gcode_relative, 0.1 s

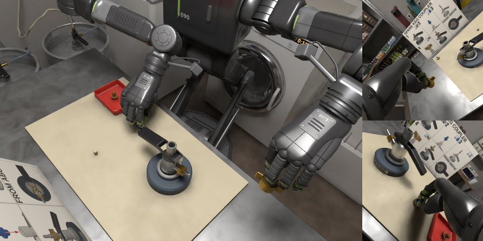R 470 86 936, 14 -4 -99, 99 9 13, 2, tips 16 38 124, 21 55 125, 4 54 125, -13 51 122, -28 52 109. L 524 438 1109, 12 1 -99, -93 34 -11, 0, tips 16 -39 124, 21 -48 125, 4 -56 126, -12 -47 122, -28 -49 109. Base. Camera 844 421 1528, -57 -32 -76, -57 82 8

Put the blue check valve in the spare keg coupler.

T1 G91 G1 X0.2 Y-0.1 Z8.5 A0.0 B0.0 C0.0 S0.0
T1 M100 (index) -0.3 -1.0 0.0
T1 M100 (middle) -0.1 -1.0 -0.3
T1 M100 (ring) 0.0 -0.9 0.0
